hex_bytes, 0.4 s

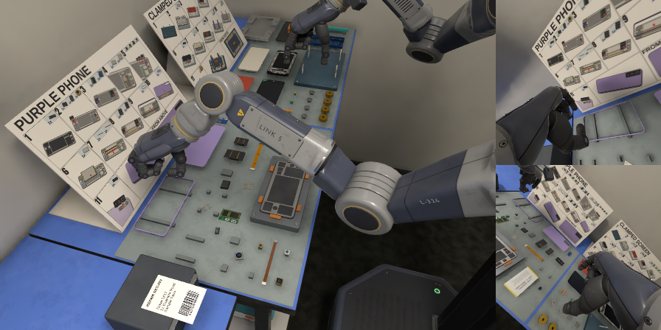R 128 432 795, 1 100 0, -99 1 10, 51, tips 15 2 125, 15 91 126, 6 43 74, -10 40 66, -21 39 60. L -193 521 494, -12 99 -12, 99 12 -2, 17, tips 17 -25 106, 17 -70 107, 6 -44 74, -10 -40 66, -22 -39 60. Base. Camera 636, -2 71 71, 100 3 0

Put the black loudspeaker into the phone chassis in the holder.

849964AA17FE7FB6318377FF7D97D67FF81C7AE7FA7FF8147F47FD8118007FE81599BA6A8BB787894926D2D800800800800800800800800800800800800800800800800800800
